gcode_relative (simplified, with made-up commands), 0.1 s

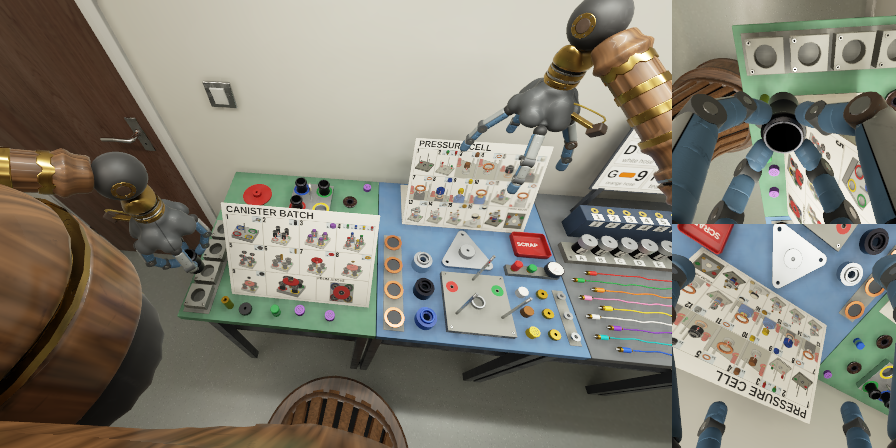R 751 -214 1236, 0 0 -100, 0 100 0, 195, tips 0 -110 179, 109 0 179, 0 109 179, -109 0 179. L 328 487 1073, 0 1 -100, 58 81 1, 37, tips 0 28 178, 29 0 179, 0 -29 178, -28 0 178. Base. Camera 105 24 1720, 54 18 -82, 31 -95 0

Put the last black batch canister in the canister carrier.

T2 G91 G1 X11.6 Y-7.8 Z18.4 A0.2 B0.0 C0.9 S22.7
